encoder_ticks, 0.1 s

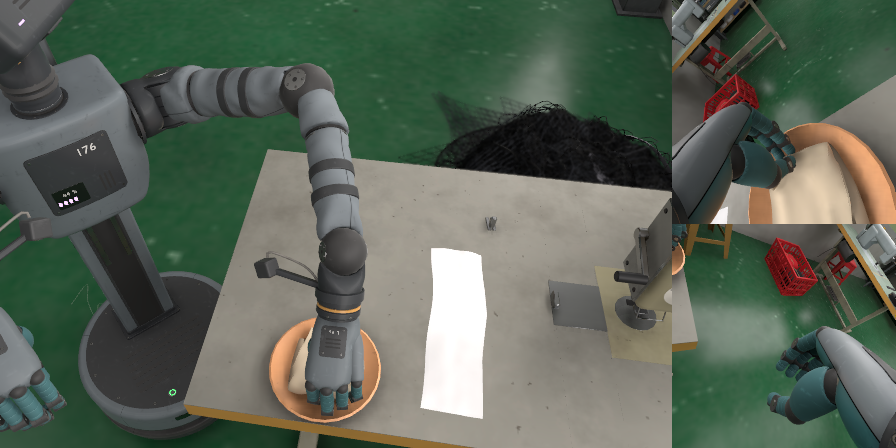R joints 95 56 -64 127 -105 99 -115, 410 -162 143, 0 0 -100, 100 0 0, 28, tips 15 25 124, 21 68 125, 4 68 125, -12 68 122, -28 71 109. L joints -66 146 49 75 -45 33 154, 577 136 31, 4 -3 -100, -73 68 -5, 0, tips 16 -42 123, 21 -56 126, 4 -57 125, -13 -52 122, -28 -54 109. Torso joints 534. Camera 828 -33 782, -51 38 -77, 60 80 1
3124,2683,1324,3489,851,3176,744,28,15,25,124,21,68,125,4,68,125,-12,68,122,-28,71,109,1296,3705,2604,2897,1532,2427,3798,0,16,-42,123,21,-56,126,4,-57,125,-13,-52,122,-28,-54,109,534

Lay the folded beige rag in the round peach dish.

3124,2683,1324,3489,851,3176,744,28,15,25,124,21,69,125,5,69,125,-12,68,122,-28,71,109,1296,3705,2605,2896,1533,2428,3798,18,15,-29,124,21,-64,125,4,-64,125,-13,-62,121,-28,-65,109,534
